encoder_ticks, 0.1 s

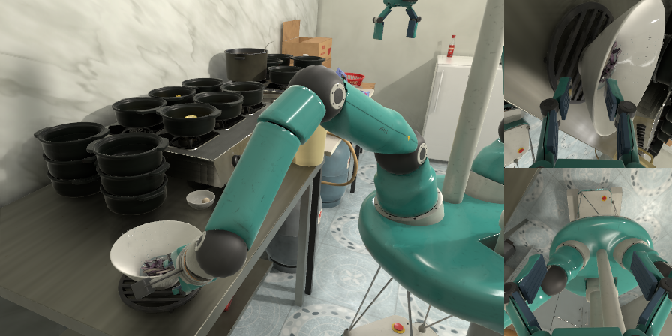R joints -59 25 64 -11 108 57, 299 55 463, 0 0 -100, 0 -100 0, 96. L joints 114 35 83 61 68 -46, 27 721 82, 70 22 -68, 67 15 73, 40. Torso joints 510. Camera -548 777 566, 85 -32 -42, -35 -94 0
1382,2330,2775,1925,3280,2692,96,3339,2444,2994,2746,2822,1525,40,510

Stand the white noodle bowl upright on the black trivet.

1382,2330,2775,1925,3280,2692,96,3341,2443,2994,2745,2824,1525,40,510
